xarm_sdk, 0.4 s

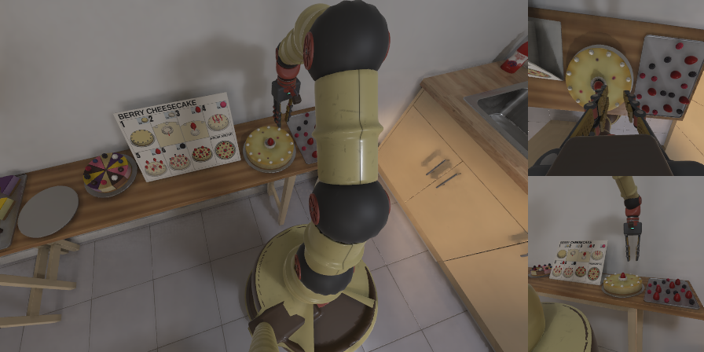R 568 -235 179, 0 0 -100, -6 -100 0, 31. Base. Camera 33 158 865, 43 -24 -87, -49 -87 0
arm.set_servo_cartesian([567.6, -234.8, 179.4, -180.0, 0.0, -3.6])
arm.set_gripper_position(199)
base.move(0.0, 0.0, 0.0)

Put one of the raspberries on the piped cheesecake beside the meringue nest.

arm.set_servo_cartesian([567.8, -314.9, 107.5, -180.0, 0.1, 4.5])
base.move(-0.1, -0.2, 0.0)
